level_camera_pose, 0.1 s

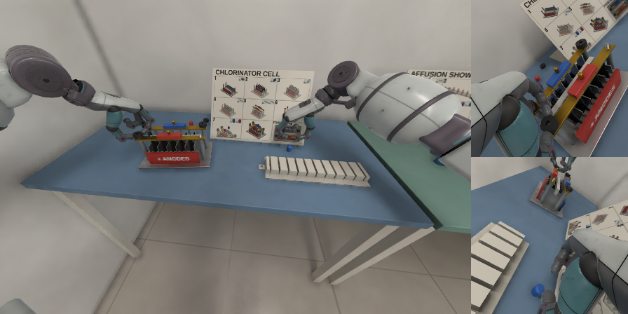R 227 358 530, 0 100 0, -99 0 17, 19, tips 25 31 133, 25 86 135, 9 54 93. L -340 301 462, 1 100 0, -45 0 -89, 11, tips 19 -36 133, 32 -78 135, 9 -56 87. Camera 414, 0 65 76, 100 0 0
R557589382500600500401500517019t500500500i500500500m500500500 L415575366501600500455500411011t500500500i500500500m500500500

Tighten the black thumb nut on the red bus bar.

L415575366501600500455500411007t499500500i502500500
